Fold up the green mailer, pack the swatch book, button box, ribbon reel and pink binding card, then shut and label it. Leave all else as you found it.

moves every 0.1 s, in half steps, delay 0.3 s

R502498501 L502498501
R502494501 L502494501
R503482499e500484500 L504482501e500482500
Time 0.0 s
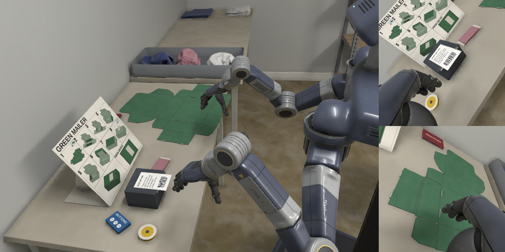C535 R513673524500600500419500559096t515488623i521606624m504606625r487607622l472604602e588674527 L494666403500600500581500441096t515512623i521394624m504394625r487393622l472396602e556667348

R504466499e500466500 L504464499e500466500
R504452501e498456499 L503452499e498456499
R504448501e496454501 L502448501e494452500
R502452501e498456499 L502452501e496456501
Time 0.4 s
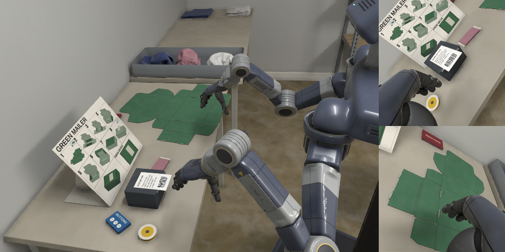C535 R513668524500600500419500559096t515488623i521606624m504606625r487607622l472604602e588670527 L494662403500600500581500441096t515512623i521394624m504394625r487393622l472396602e556663348

R502458501e500458500 L502458501e500460500
R503460499e500460500 L504458501e500460500
R504458499e500460500 L504458499e500460500
R504462501e502462501 L504462499e502464501
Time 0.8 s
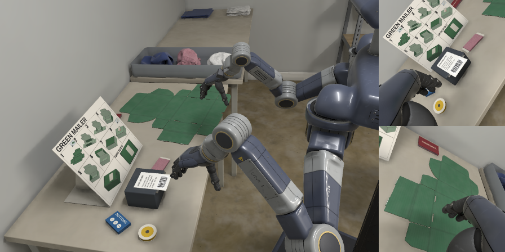C535 R513657524500600500419500559096t515488623i521606624m504606625r487607622l472604602e588660527 L494651403500600500581500441096t515512623i521394624m504394625r487393622l472396602e555653347

R502474501e504470499 L502474501e505472504
R502490501 L502488501
hold
hold
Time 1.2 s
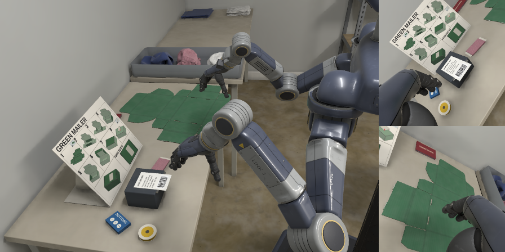C535 R513650524500600500419500559096t515488623i521606624m504606625r487607622l472604602e588652527 L494644403500600500581500441096t515512623i521394624m504394625r487393622l472396602e556645348

hold
hold
hold
Li499500500m500508500r500502501
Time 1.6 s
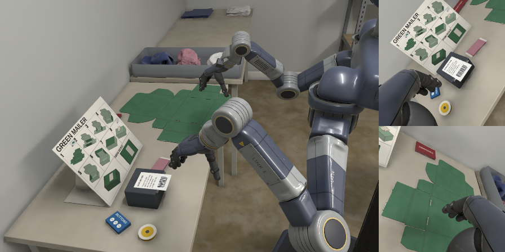C535 R513650524500600500419500559096t515488623i521606624m504606625r487607622l472604602e588652527 L494644403500600500581500441096t515512623i521394624m504394625r487393622l472396602e556645348

Li497500500m500530494r500525500l501510505
Li495500500m501552474r501555484l504540505
Lm502549454r502558458l507561483
Li497500500m502527459r502535448l506549456
Lm501508477r501510464l503521458
Ll500503478
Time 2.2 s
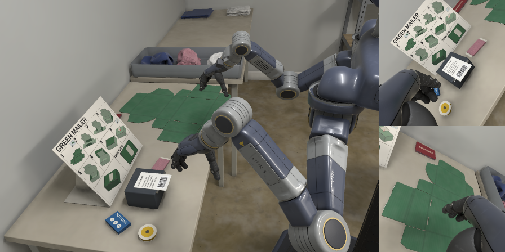C535 R513650524500600500419500559096t515488623i521606624m504606625r487607622l472604602e588652527 L494644403500600500581500441079t515512623i517395624m505440608r488439613l475426609e556645348

Ll500499492
hold
Ri499500500m500492500r500498500 Ll501499497
Ri497500500m500470494r500475500l501490505
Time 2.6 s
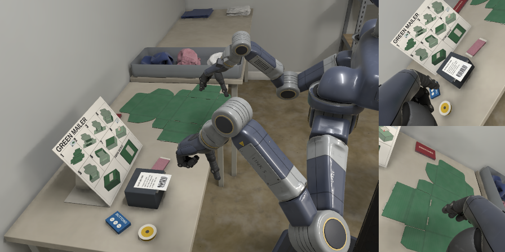C535 R513650524500600500419500559096t515488623i521606624m504606625r487607622l472604602e588652527 L494644403500600500581500441072t515512623i515395624m506456575r490460567l478462562e556645348

Ri495500500m501448474r501445484l504460505 Ll500500499
Ri495500500m502451454r502443458l507439483
Rm502473459r502465448l506451456
Rr501489468l503479457
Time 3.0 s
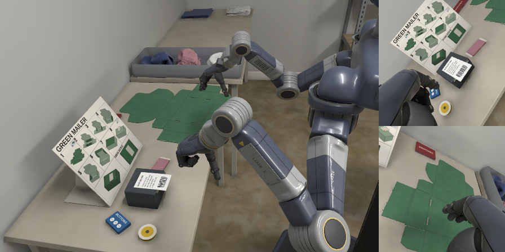C535 R513650524500600500419500559091t515488623i519606624m504583622r487588622l473597606e588652527 L494644403500600500581500441072t515512623i515395624m506456575r490460567l479461560e556645348

hold
Rm500499498r501500498l500501492
Rr501500498l500501497
Rr500500498l500500498
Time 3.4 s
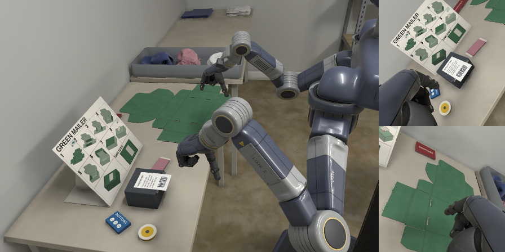C535 R513650524500600500419500559072t515488623i515605624m506544575r490540570l479538563e588652527 L494644403500600500581500441072t515512623i515395624m506456575r490460567l478461560e556645348

Rr500500497
Rr500500498
hold
hold
Rr500501499
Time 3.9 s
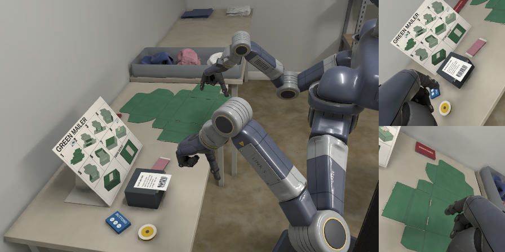C535 R513650524500600500419500559072t515488623i515605624m506543575r490540566l478539560e588652527 L494644403500600500581500441072t515512623i515395624m506456575r490460567l478461560e556645348

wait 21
L503506505499502502500
L506522515499510504500
L509544530499520508500e523526508
L514560547502528513500e535536510
L521568564503536516500e539548517
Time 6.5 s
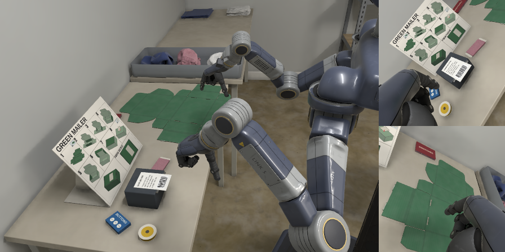C535 R513650524500600500419500559072t515488623i515605624m506543575r490540566l478539560e588652527 L495648405498600500577501437072t515512623i515395624m506456575r490460567l478461560e557647348

L529566582506540521500e540552524
L536554594510542527500e545554530
L539536598516540529500e544552534
L540518594518534529500e538544532
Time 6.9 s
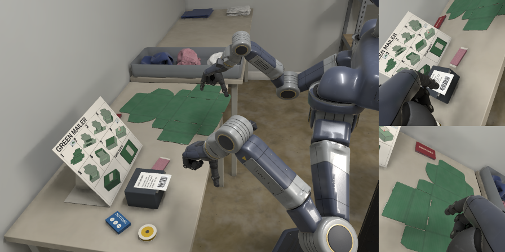C535 R513650524500600500419500559072t515488623i515605624m506543575r490540566l478539560e588652527 L498661418487599503559510420072t515512623i515395624m506456575r490460567l478461560e565656352

L535504579516526527500e528534529
L527494558513520519500
L517494531507510511500
L509498511
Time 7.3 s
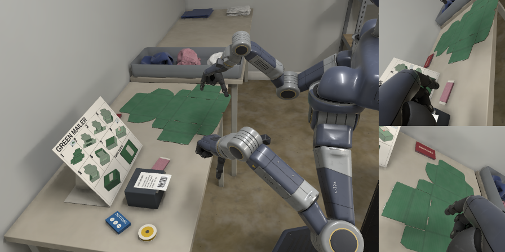C535 R513650524500600500419500559072t515488623i515605624m506543575r490540566l478539560e588652527 L506666441468592522530531410072t515512623i515395624m506456575r490460567l478461560e574666359

L504498501502502501500
hold
hold
L502500501
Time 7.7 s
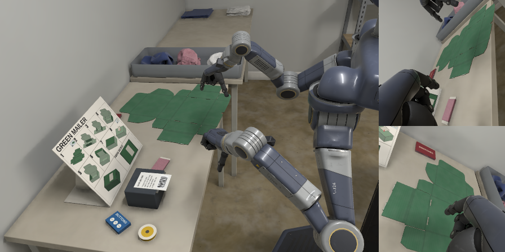C535 R513650524500600500419500559072t515488623i515605624m506543575r490540566l478539560e588652527 L507665443466591525526535410072t515512623i515395624m506456575r490460567l478461560e575668360

hold
B502499500
B508495501
B517489503
B527484505
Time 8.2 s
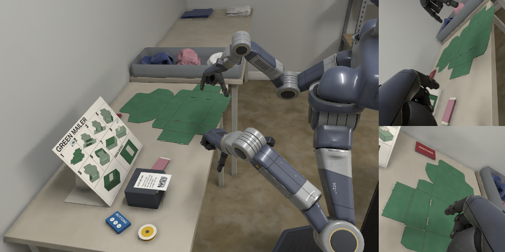C535 R512650524500600500419500559072t515488623i515605624m506543575r490540566l478539560e588652527 L507665444466591525526535410072t515512623i515395624m506456575r490460567l478461560e575668361

B535480506
B542476507
B547472507
B551469508
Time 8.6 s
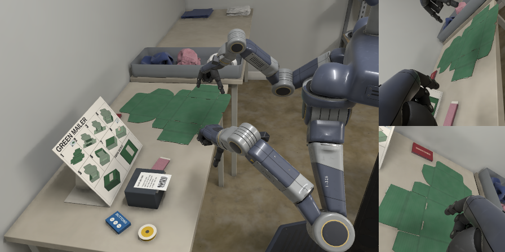C535 R505650537500600500418500558072t515488623i515605624m506543575r490540566l478539560e582652539 L501665456466591525527535410072t515512623i515395624m506456575r490460567l478461560e571668372

B554468509
B556467510
B556467509
B555468509
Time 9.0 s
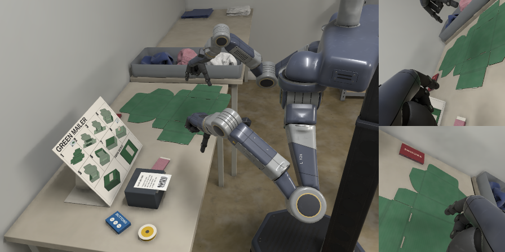C535 R492650559500600500417500556072t515488623i515605624m506543575r490540566l478539560e569652562 L489665478465591524530535411072t515512623i515395624m506456575r490460567l478461560e562668395

B551470508
B546473508
B541476507
B534480505
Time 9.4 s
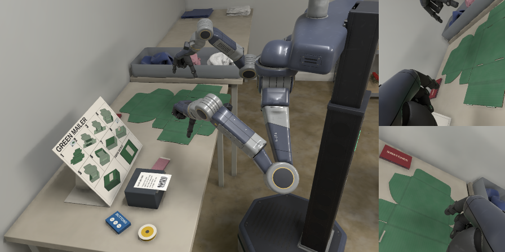C535 R479650578500600500416500554072t515488623i515605624m506543575r490540566l478539560e554652586 L478665497465591523532534412072t515512623i515395624m506456575r490460567l478461560e552668419

B525485504
L503498497 B517490503
B508495501
hold
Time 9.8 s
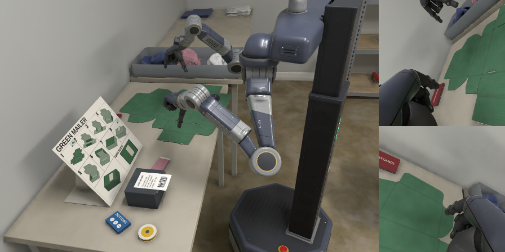C535 R469651592500600500415501552072t515488623i515605624m506543575r490540566l478539560e545652601 L470665511465591522533534412072t515512623i515395624m506456575r490460567l478461560e546668434

hold
hold
hold
hold
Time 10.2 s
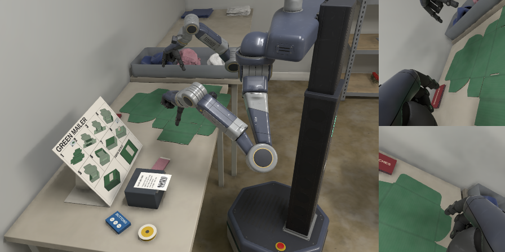C535 R469650593500600500415500552072t515488623i515605624m506543575r490540566l478539560e544652603 L470665512464591522533535412072t515512623i515395624m506456575r490460567l478461560e545668436

hold
hold
hold
hold
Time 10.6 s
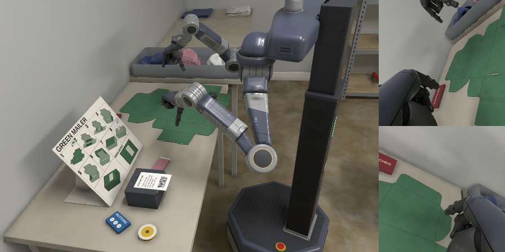C535 R468650593500600500415500552072t515488623i515605624m506543575r490540566l478539560e544652603 L469665513464591522533534412072t515512623i515395624m506456575r490460567l478461560e544668436

hold
hold
hold
hold
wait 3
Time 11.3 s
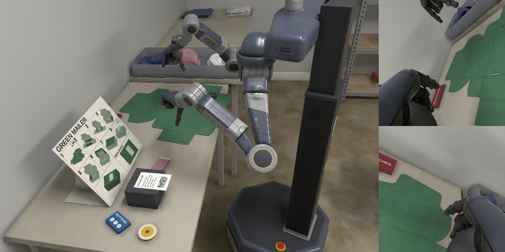C535 R468650593500600500415500552072t515488623i515605624m506543575r490540566l478539560e544652603 L469665513464591522533535412072t515512623i515395624m506456575r490460567l478461560e544668436

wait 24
L506504502501500498500
L510510501501500496500
L512516502501498492500
L517522506502498488500
L521528507503500486500
L527532509503500484500
L532536513506498483500e526516522
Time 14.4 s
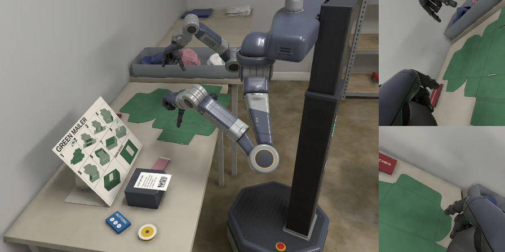C535 R468650593500600500415500552072t515488623i515605624m506543575r490540566l478539560e544652603 L471668513469592523536534413072t515512623i515395624m506456575r490460567l478461560e547669437

L534538518506500481500e528520529
L539538524507500479500e526518530
L541536529507500479500e526518530
L544532534510502478500e524520535
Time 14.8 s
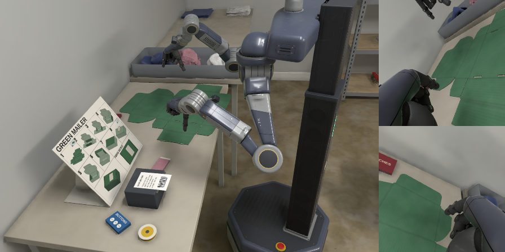C535 R468650593500600500415500552072t515488623i515605624m506543575r490540566l478539560e543652603 L477676516480594526541532415072t515512623i515395624m506456575r490460567l478461560e553672441

L545528541510504476500e522520541
L547524548511504479500e521520545
L547516554513506479500e519522549
L543508559513508481500e511522554
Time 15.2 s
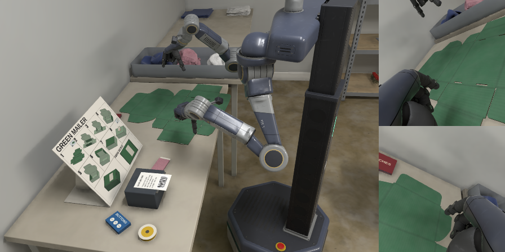C535 R468650593500600500415500552072t515488623i515605624m506543575r490540566l478539560e543652603 L487684523497594533545531416072t515512623i515395624m506456575r490460567l478461560e559676449

L540500564514510484500e506520557
L537490565515510486500e504520558
L535482567515510488500e497520560
L528476566513512492500e488518559
